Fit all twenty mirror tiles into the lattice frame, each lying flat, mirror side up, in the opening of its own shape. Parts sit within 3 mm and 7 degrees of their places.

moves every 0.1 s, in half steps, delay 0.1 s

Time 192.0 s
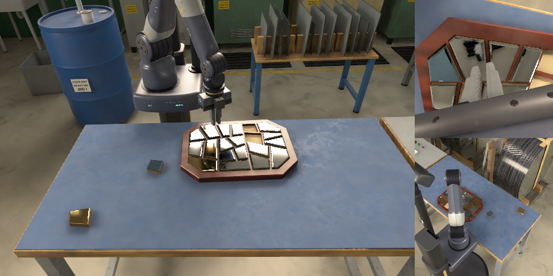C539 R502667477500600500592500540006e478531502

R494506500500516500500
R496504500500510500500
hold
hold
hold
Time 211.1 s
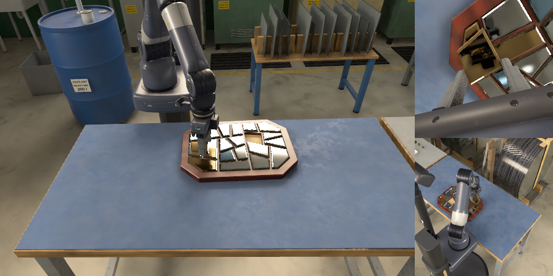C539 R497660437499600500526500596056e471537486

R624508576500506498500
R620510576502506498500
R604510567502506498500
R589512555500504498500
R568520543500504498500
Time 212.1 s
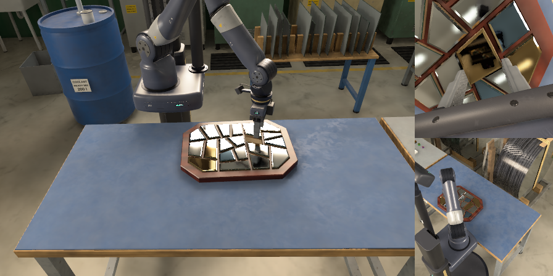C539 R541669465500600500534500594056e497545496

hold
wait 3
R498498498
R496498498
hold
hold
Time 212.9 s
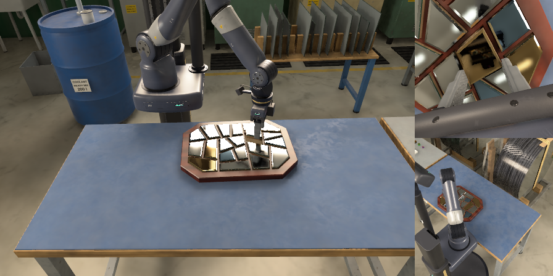C539 R541670464500600500534500594056e498545496

hold
R500504498
R500510496500502500500
R500514498
R500514500
R498512500
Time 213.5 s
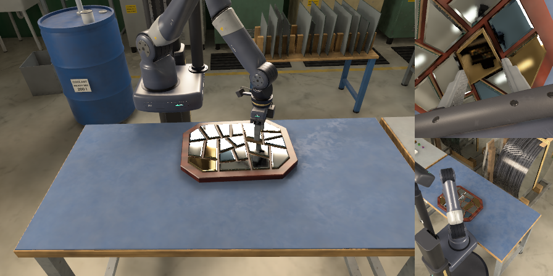C539 R541672464500600500535500594056e499547495

R498508500
hold
hold
hold
R498498502
R496498502500500500514
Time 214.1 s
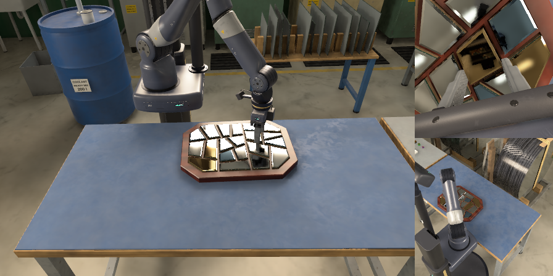C539 R541674464500600500535500594056e500548494

R496498502500500500504
hold
hold
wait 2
R498484500
R496468500500500500540
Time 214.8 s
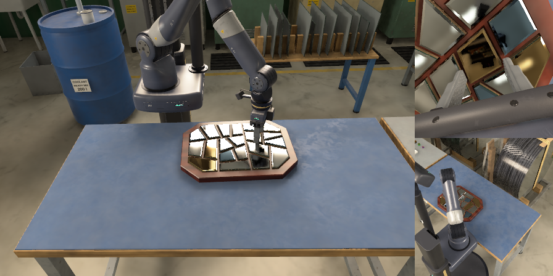C539 R541674464500600500535500594060e499548494

R480450499500500500540
R460434498500500500540
R430420500500500500537
R406414503
R388414500
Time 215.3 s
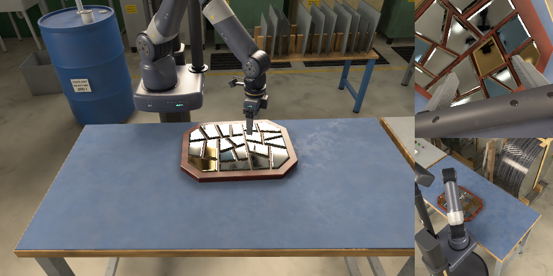C539 R533659463500600500535500594091e488537499

R380420496
R380428496
R386436498
R408452499
R434468497
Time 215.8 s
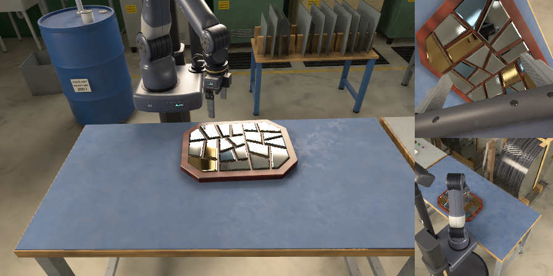C539 R502638463500600500535500594110e463523512

R458480498
R474490499
R488496499
hold
R498500500
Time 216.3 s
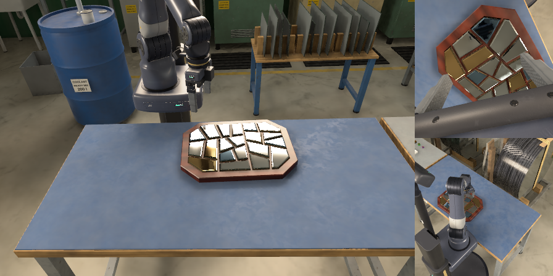C539 R491633463500600500535500594110e456521517

hold
hold
hold
hold
hold
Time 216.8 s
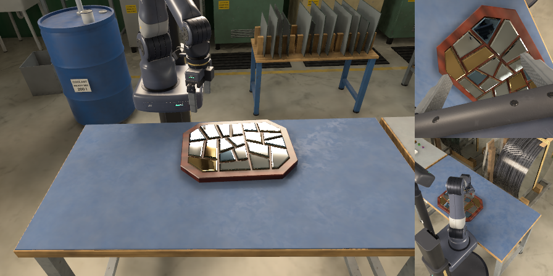C539 R491633462500600500535500594110e456521517

hold
hold
hold
hold
hold
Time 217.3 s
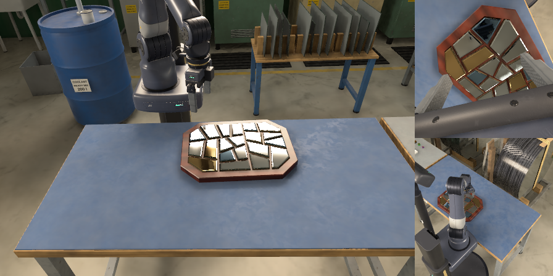C539 R491633462500600500535500594110e456521517

done
